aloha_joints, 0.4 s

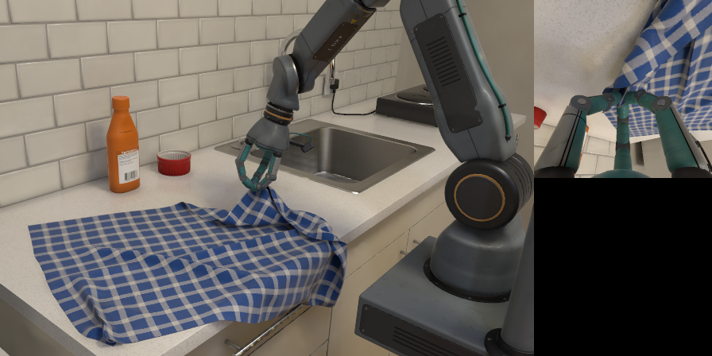R joints 0 23 117 18 36 -140, 527 58 989, 19 23 -95, -34 93 15, 2, tips 0 -11 144, 9 5 144, -6 3 142. Torso joints 536. Camera -139 882 1412, 56 -74 -36, -78 -62 5
[0.001, 0.406, 2.044, 0.308, 0.625, -2.450, 0.01, 0.000, -0.011, 0.144, 0.009, 0.005, 0.144, -0.006, 0.003, 0.142, 0.536]

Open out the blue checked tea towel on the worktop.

[0.160, 0.415, 1.976, 0.216, 0.676, -2.340, 0.00, 0.000, -0.003, 0.140, -0.002, -0.001, 0.137, 0.002, -0.001, 0.138, 0.536]
